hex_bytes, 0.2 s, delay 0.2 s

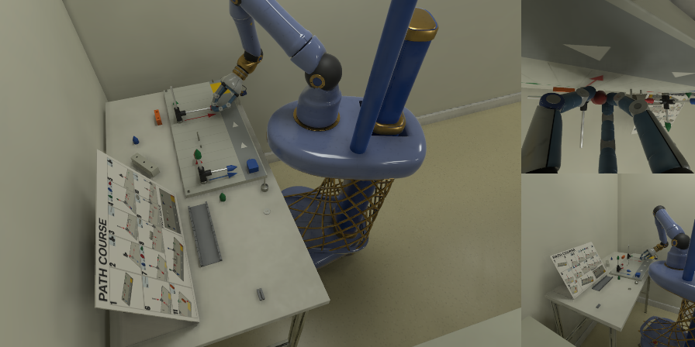R -186 812 1022, -61 58 -54, 38 -39 -84, 9, tips 0 -29 146, 4 2 147, -4 2 147. Base. Camera 868, -1 77 64, 100 1 0

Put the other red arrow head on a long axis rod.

7FF7FB804800800800EDF800800800800800800800800800800800800
